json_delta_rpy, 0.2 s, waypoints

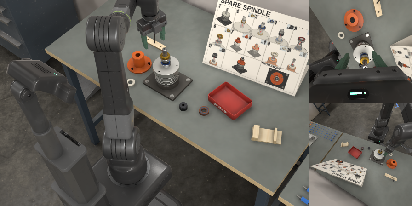R 466 182 213, 0 -1 -100, 96 -29 0, 70. Base. Camera -405 -671 1349, 43 45 -78, 64 -77 -9

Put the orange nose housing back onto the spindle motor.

{"arm": {"position": {"x": 2.2, "y": 31.3, "z": -18.3}, "rotation": {"roll": 0.2, "pitch": 0.0, "yaw": 24.6}}}
